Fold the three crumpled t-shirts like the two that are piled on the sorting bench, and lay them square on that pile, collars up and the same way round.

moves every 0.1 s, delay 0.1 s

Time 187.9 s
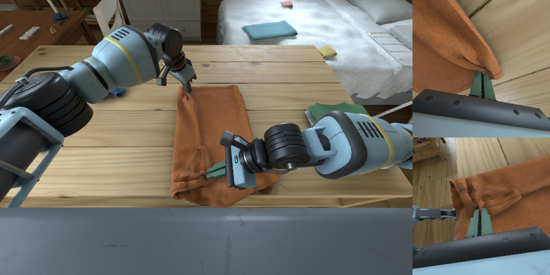C558 R502608287435576500500500600004e614562282 L483610375518597518430500571003e429555301 E500558

R490492500500500493500 L498497501
R489497500500500494500 L497499501
R489502500500500496500 L497501501
R490508500 L497503501
R492510500 L498504501
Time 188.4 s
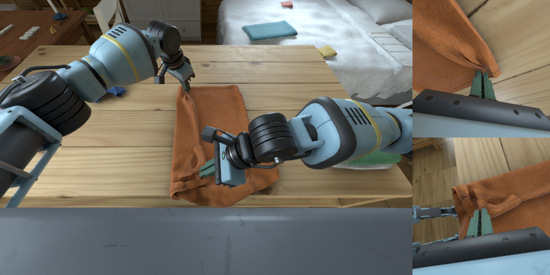C558 R497606287443582500500500600004e605561289 L482609375519597518430500571003e428555301 E500558

R495507500
R498502500
hold
hold
R507500500 L501501500
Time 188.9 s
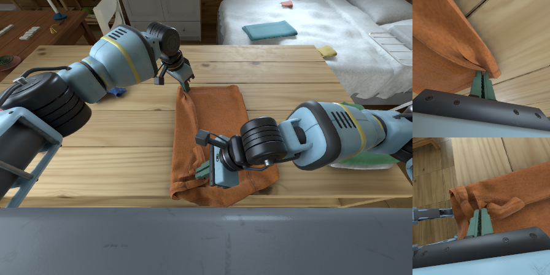C558 R495608287443582500500500600004e604562289 L481610375519597518430500571003e428555301 E500558

R514501500e514495494 L502502500
R517501500 L504502501e505497501
R516501501 L504500502
R510501501
L501502500
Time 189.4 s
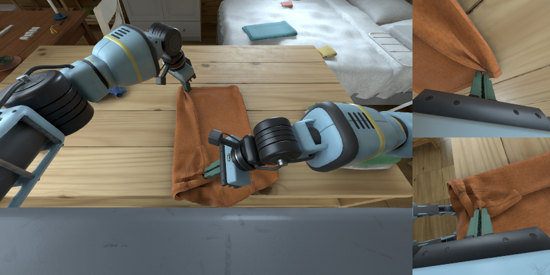C558 R502609287443582500500500600004e611560285 L483611376518597518429500571003e430555302 E500558

hold
R500500500
hold
R500500500500500500526 L500500500500500500527
hold
hold
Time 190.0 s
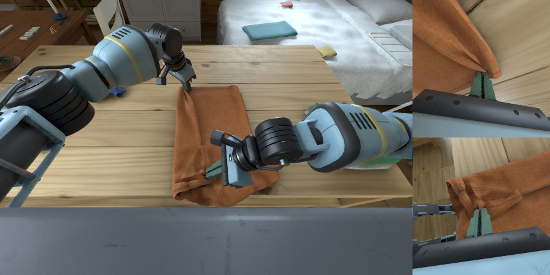C558 R502609287443582500500500600015e611560285 L483611376519597518430500571016e430555302 E500558

hold
hold
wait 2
R503495500 L502492500
R507488500 L503482499
R513479500 L504471500
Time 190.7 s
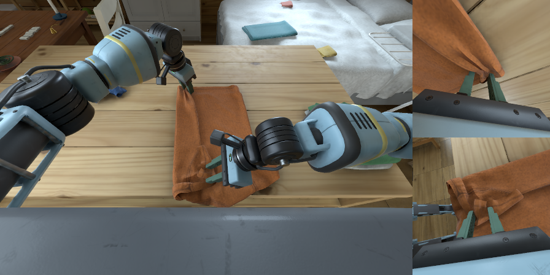C558 R503608287443582500500500600030e612559285 L483608376519597518429500571030e430553302 E500558

R520473500500502499504 L503466500500501500503
R528469503499506497500 L501465496500505499500
R535468507498510495504 L497466491501509499503
R537471511498512495500 L490469484501510499500
R538474515499512495503 L485471478501510498503e464489494
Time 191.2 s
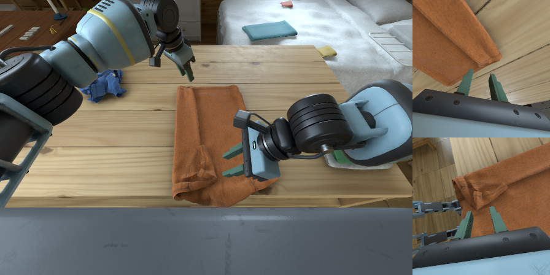C558 R517592289447585505511501599038e624548276 L483591373521596518436500577036e424546302 E500558

R539477519499512495500 L480475473500510498500
R539479522499511495500e519482477 L477477469500510498500
R539481523498510495500 L474480465500509498500
R537483523498510495505 L472483463500508499504
R536485523499509496500 L472485463500507499500e459496479
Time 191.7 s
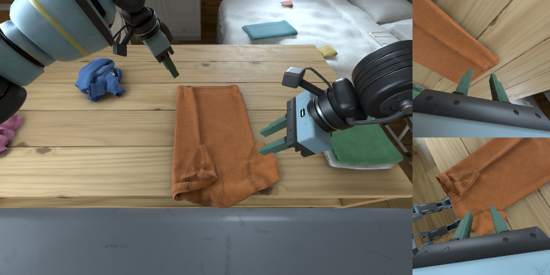C558 R538579299456589513531502595046e634539264 L471577357527595515450500587043e401543294 E500558

R536487523499508496500 L471490463500507499500
R535490524499508496500 L469494462500507499500
R531492524499507497503 L468498461500506499500
R528493523500506497500 L469499464500506499500
R525495520500505497500 L472499469499505499503
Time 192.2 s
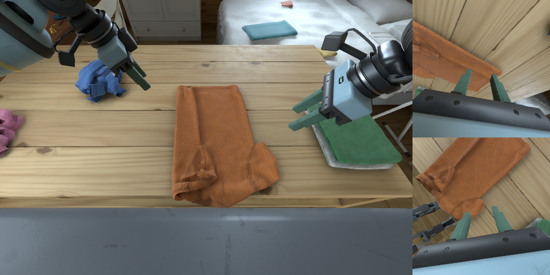C558 R556574312464592517545501589049e638537258 L455573337530594514461499592043e380544280 E500558

R520498517500504498500 L478500477499504499500
R515500512500503498500 L486500485
R508500506500502499500 L493500492
R503500502500501500504
hold
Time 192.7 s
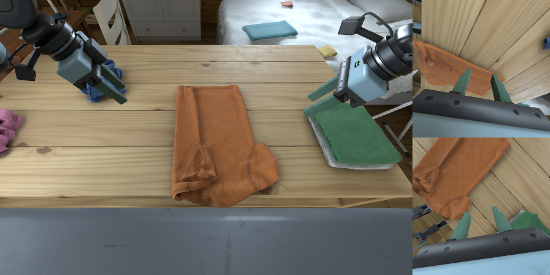C558 R564573318467593518550500587050e638537257 L447572328532594512465500594046e374544273 E500558

R500501500500500500497 L500501500
hold
hold
hold
R498500504500501500500 L507501496500499500500
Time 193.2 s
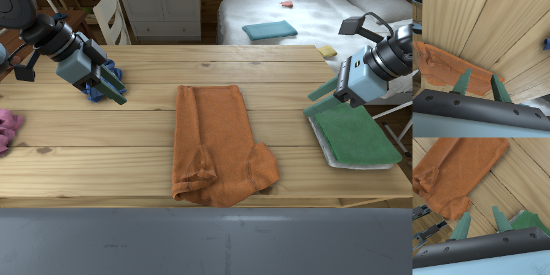C558 R564573318467593518550500587050e638537257 L447573327532594512465500594046e374544273 E500558

R496500509500502500500 L515502491500497499500e502497502
R494502515501503500500 L524503486500494499500
R492504519501504501500 L530503483501491500500
R491506523501505501500 L537504480501490500500
R491507526501505501500e489499518 L540504480500490499500
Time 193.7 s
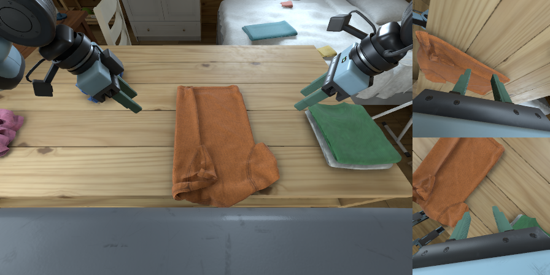C558 R561575327468592521555500583050e634538264 L460575320531594516454499589046e377544277 E500558

R490508527501505501500 L541506481500489499500e522499521
R490508527501506501500e487502517 L541508482500489499504
R489507526502506501500 L542506483501489499500
R489511526501506501500 L542510481500489499500
R489509527501506501500 L542510481500489499500
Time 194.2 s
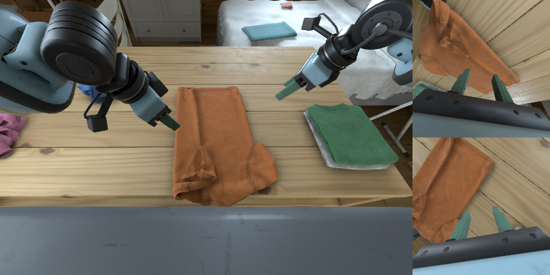C558 R555581342469591526564500577050e627541274 L483580310528593523437500578050e392546290 E500558

R488509526502506501500 L542511481500489499500
R488510525502506501500 L544512481500489499500
R489510525501505501500 L545511483501489499500
R488511524501503501500 L545512485501493500503
R486513523501501501500e483503515 L545513486500497500500e550503513
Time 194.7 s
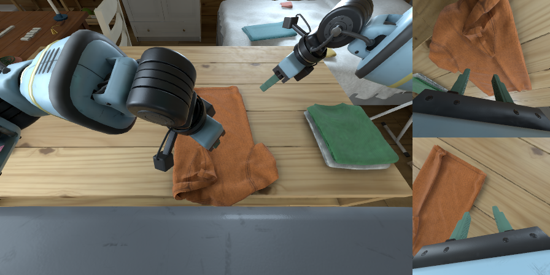C558 R549587356469590530570500571050e618543283 L506586301524593529424500565051e419548301 E500558

R485514522 L544514485500499500497
R485514523501500501500 L543514485
R484514524502500501500 L543516484
R484517523 L543518484
R483518522 L542518486500501499500
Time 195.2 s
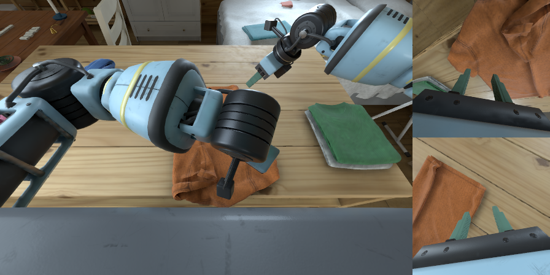C558 R540593368468589531570500571050e607545291 L530594292523593529423499564048e445551302 E500558

R484519521501500501500 L540517488e539507494
R485518519 L538517490
R487515517 L536515493
R489509514 L527512495
R492508510501501500500 L518509495
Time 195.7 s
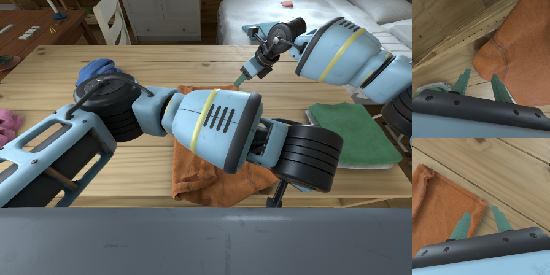C558 R533601377467589532570500571050e595550296 L549601287524593529423500564048e463554298 E500558

R495504506 L509505497
hold
R500500500
hold
R500502500 L500501500
R500507500 L500507500
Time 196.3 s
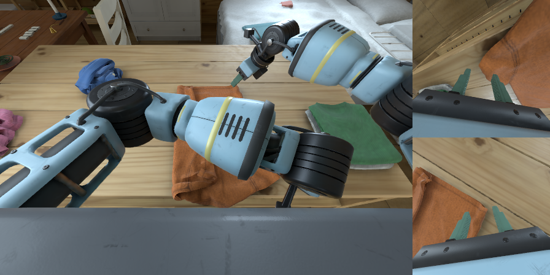C558 R532602379468589533571500571050e593550297 L552603287524593529424500564048e466555297 E500558

R500514500 L499514499
R501518500 L499518499
R501517500 L499517499e499505499
R500510500 L499510500
R500503500
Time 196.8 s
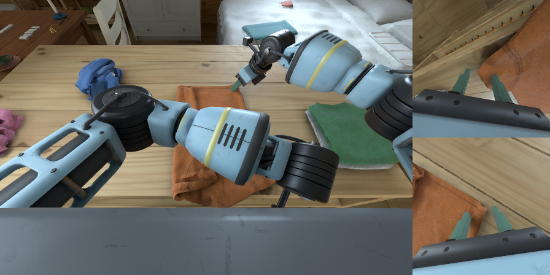C558 R532610379468589533571500571050e592554297 L551610286524593529424500564048e465558296 E500558

hold
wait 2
R499501500 L500501500
R499502501 L500502500
R499503501 L501502501
R499502501500500500494 L501502501500500500494
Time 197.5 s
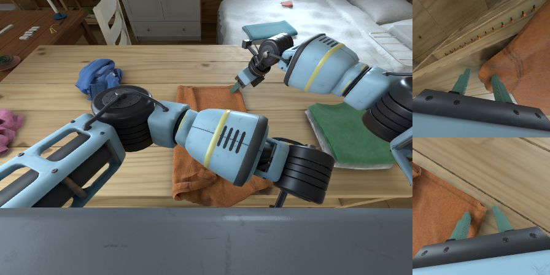C558 R532611379468589533571500571050e592554297 L551611286524593529424500564048e465559296 E500558

R498502499 L500503501
R498501498500500500492 L498503502500500500493
R498501498 L497502503
R498501498500500500494 L498502503499500500494
R497502498 L497502503
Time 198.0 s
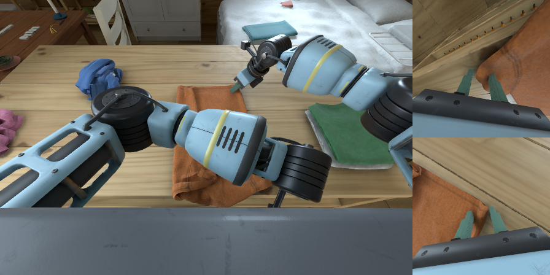C558 R531611378468589533571500571032e592555297 L551612287524593529424500565031e464559297 E500558

R497503499500500500490 L497503502500500500490
R497503498500500500490 L497503503
R498503498500500500496 L498502502500500500497
R498503498 L497502503
R498503498500500500493 L497503503499499500493
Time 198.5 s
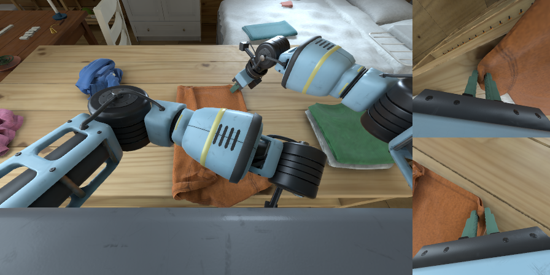C558 R529611377467588533571500571017e592555297 L550612288524593529424500565017e463559297 E500558

R497504498 L497503503
R498504498500500499497 L497503502499500500497
R497504497 L497503503
R497504497 L497503503
R497504497 L496503503
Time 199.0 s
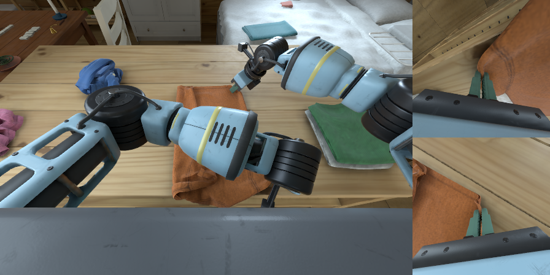C558 R528611376468588534571499571005e592555297 L548612289525593528423501564006e461559298 E500558

R497504498 L496503503
L497503503500500501495
hold
R499504499
L499502501
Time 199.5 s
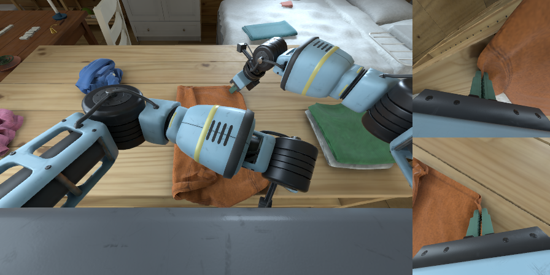C558 R527611376468588534571499571005e592555297 L547611290524593528424500564004e460559298 E500558

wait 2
R499500498498499500500 L496495500501500500500
R498496497 L492487500501501499500
R496491498498499499500 L488479499502503498500
R494486498498500499500 L484475498502504497500
R491486499497500498500 L480476498503504497500
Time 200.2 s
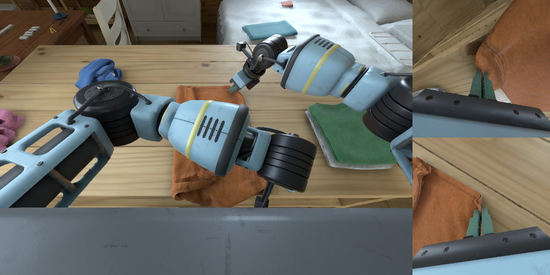C558 R526609374468590531570501571005e591553297 L543605289527592530426500567004e455556300 E500558

R490489500497500497500 L476479499503505497500
R489491501497500497500 L474483500504506496500e467490506
R489493500497500497500 L472487500504507495500
R488497500497500497500 L471492498504507495500
R488499501497500496500 L470495497504507495500
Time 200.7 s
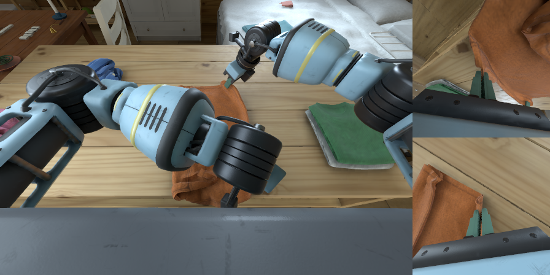C558 R521604374472593526570501571005e583549300 L530595289538587532433501574004e436552302 E500558

R487501500497500496500 L469500497504507496500
R487501499497500497500 L468504498504507496500e454503493
R488504499497500497500 L470509498504507495500
R489507500497500497500 L473513498503507495500
R490511499497500497500 L477520499503506496500
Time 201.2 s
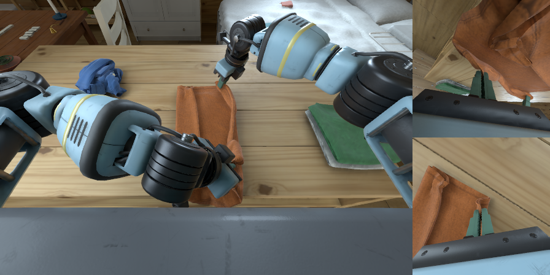C558 R514605374478595521570501571005e572549302 L513597288549580533444501583004e412556298 E500558

R492512500498500498500 L481523500503505497500
R495512500498500498500 L486522499502503498500
R497510501 L491518498501502499500
R498505501 L495511499501501499500e492504495
R500502500
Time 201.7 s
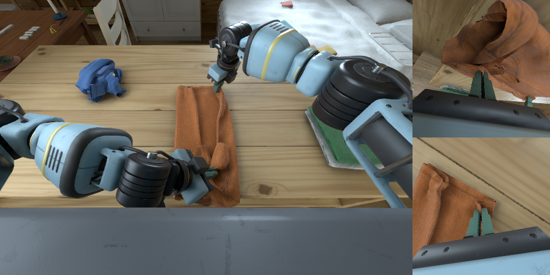C558 R511610374481597517570501571005e565551302 L505608287555577533449500586004e401563291 E500558

hold
hold
hold
R497499501 L499499501500501500500
R494498503 L498499502
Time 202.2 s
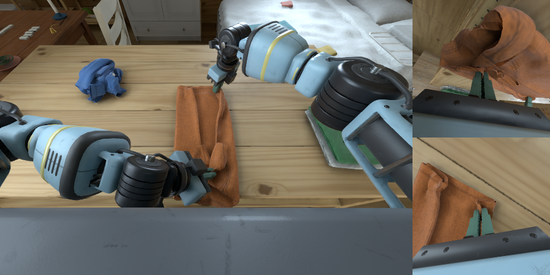C558 R511610374482597517570501571005e565550302 L505608287556576533449500586004e400562291 E500558

R492497503501500500500 L497499503
R492498503 L497499503499500501500
hold
hold
L500500500
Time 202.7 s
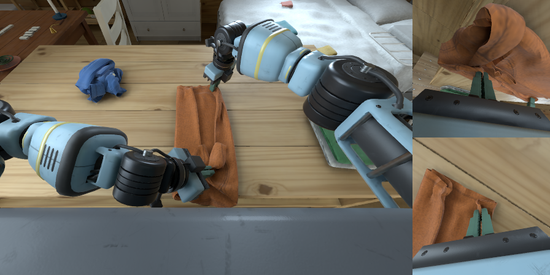C558 R508609376481597518570500571005e561550302 L504607288555577532450500587004e399560291 E500558

hold
hold
R500500500500500500525 L500500500500500500527
hold
hold
hold
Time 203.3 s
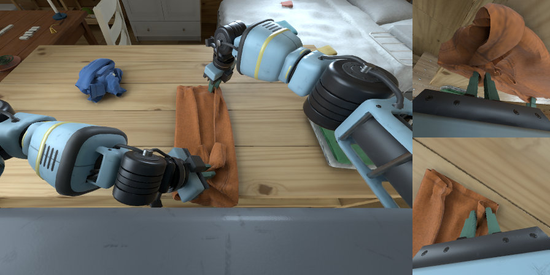C558 R508609376481597518570500571030e561550302 L504607288555577532450500586028e399560291 E500558

hold
hold
R497491500 L496494500
R495481500 L492487501
R494472500500501500500 L489484502
R495471500 L493491501
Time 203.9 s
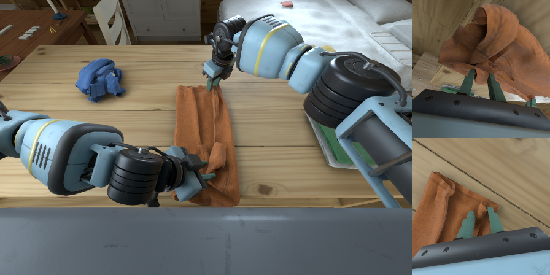C558 R506604376481597518570500571030e560546302 L502604289555577532450500587031e396557290 E500558

R497480500500501500500 L498497501
R499493500
hold
hold
R502499500500500500523 L496494505499499501523
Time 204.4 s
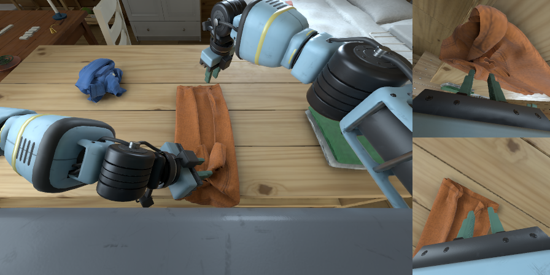C558 R505597376482597518571500570030e560544303 L501602289555577532450500587031e395556290 E500558

R505499500501500501519 L491487511499498501518
R507500501503500502500 L486481518499498502500
R509501501504500503494 L482478524499497503494
R510501501504499504500 L479478531498496503500e482471490
R509500501504499505500 L477480537498495503500
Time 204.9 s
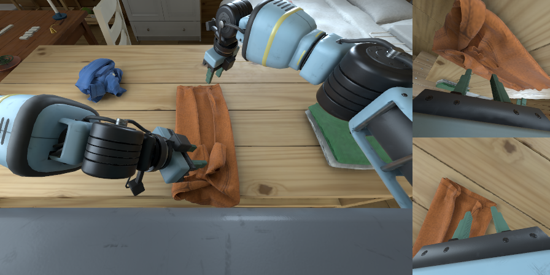C558 R509597376479595522571500570042e569545302 L494593298551580533446500584043e388545286 E500558

R507499501504499505500 L477487542498495503500
R506500501504500504500 L478494545498495503500
R504500502504500503500 L479499548498495503500
R503501502503500503505 L481501549498494502505
R503501502503500503500 L482502549498494502500e503496503
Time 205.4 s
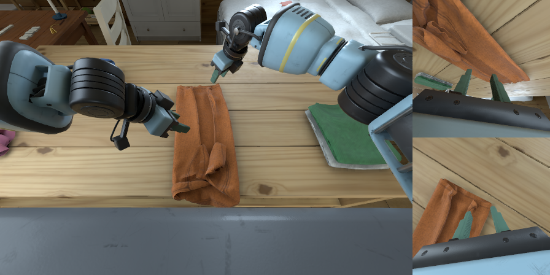C558 R512597377471591529571499571042e577547301 L482589322544583534439500579044e384541283 E500558

R502501502503500503508 L483503549498495502503
R503501502503500503500 L485503550499495503500
R502501503503500503500 L488504549499495502500
R502503503502500503500 L492505549499495502500e519500513
R501504504502500502500 L495506549499496502500
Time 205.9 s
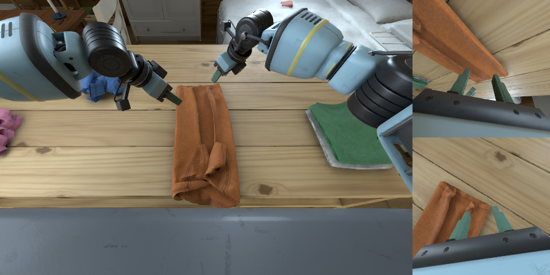C558 R513597378467588534571500571050e582548300 L474590348537586534431501573051e390540288 E500558

R501505504 L497511548500497501500
R501508503500500501505 L498519546500499500505
R501506504 L498518543
R501506504500500500497 L499517537501500500497
R500505503 L500514529
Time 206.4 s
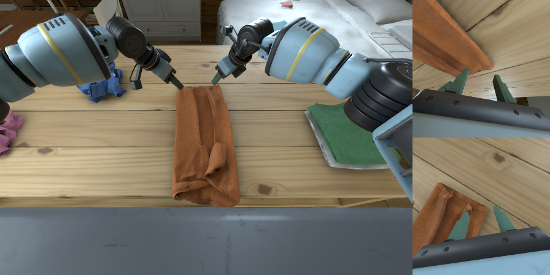C558 R514601380465587535571500571054e581551300 L473598373536587534429501571055e404547296 E500558

R500504502 L499512521e518504507
L499507511
hold
L501500500
hold
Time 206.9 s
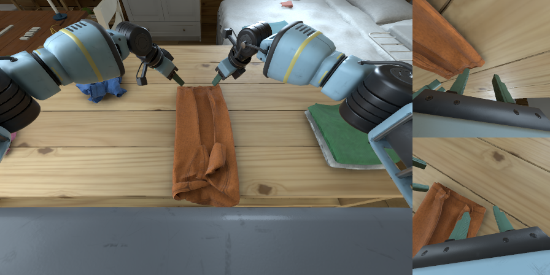C558 R514603381465587535571500571052e580552301 L472603381536587535429500571053e409548298 E500558

R500501500 L501501500
R500507500 L501507499
R500514500 L501514498
R500518500 L501517498
R500517501 L501515498
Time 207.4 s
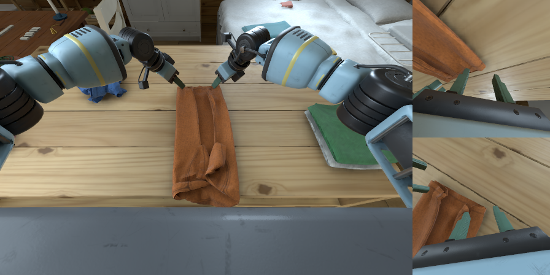C558 R514608381465587535571500571052e579554300 L473607380536587535429500571053e410550298 E500558

R500511501 L500510499
hold
hold
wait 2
R500501500 L501501500
R500502501 L501502501
